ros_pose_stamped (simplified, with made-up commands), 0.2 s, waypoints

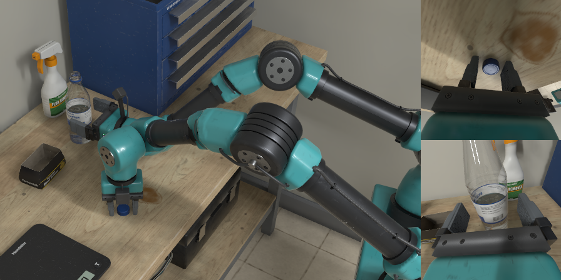R 923 -24 90, 99 -15 1, -15 -99 1, 94. L 729 181 16, 0 0 -100, -90 -44 0, 45. Camera 249 1160 1172, 20 -73 -65, -95 -32 6
right_pose: {position: {x: 0.9234, y: -0.0237, z: 0.0899}, orientation: {x: 0.702, y: -0.049, z: 0.708, w: 0.055}}
right_gripper: {position: 0.0937}
left_pose: {position: {x: 0.7294, y: 0.1812, z: 0.0159}, orientation: {x: -0.848, y: 0.530, z: 0.001, w: 0.001}}
left_gripper: {position: 0.0447}

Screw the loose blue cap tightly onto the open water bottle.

right_pose: {position: {x: 0.9443, y: -0.0271, z: 0.0906}, orientation: {x: 0.700, y: -0.051, z: 0.710, w: 0.053}}
right_gripper: {position: 0.0899}
left_pose: {position: {x: 0.7297, y: 0.1814, z: 0.0138}, orientation: {x: -0.848, y: 0.530, z: 0.000, w: 0.002}}
